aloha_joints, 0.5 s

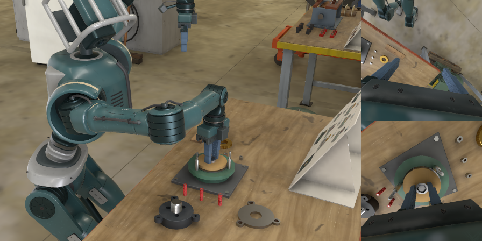R joints 104 36 -103 107 -80 83 -74, 430 -122 68, 0 0 -100, 59 80 0, 29. L joints -1 126 29 109 134 -100 33, 325 328 295, 0 0 -100, 0 100 0, 110. Torso joints 324. Base. Camera 371 -1418 822, -3 90 -44, 100 4 2
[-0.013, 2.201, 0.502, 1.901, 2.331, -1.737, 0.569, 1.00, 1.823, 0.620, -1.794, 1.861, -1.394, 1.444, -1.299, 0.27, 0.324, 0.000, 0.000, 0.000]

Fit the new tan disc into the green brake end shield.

[-0.014, 2.201, 0.501, 1.900, 2.330, -1.737, 0.568, 1.00, 1.816, 0.618, -1.797, 1.858, -1.400, 1.438, -1.299, 0.40, 0.324, 0.000, 0.000, 0.000]
